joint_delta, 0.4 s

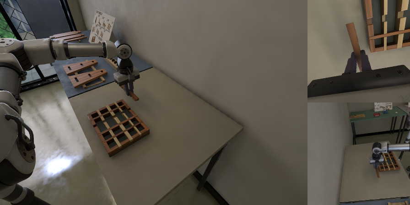R joints -83 99 96 103 82 82 72, 666 269 73, 0 0 -100, -100 2 0, 13. Torso joints 609. Base. Camera 391 -282 542, 46 59 -67, 78 -62 -1

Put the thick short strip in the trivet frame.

R465499492558505501626487
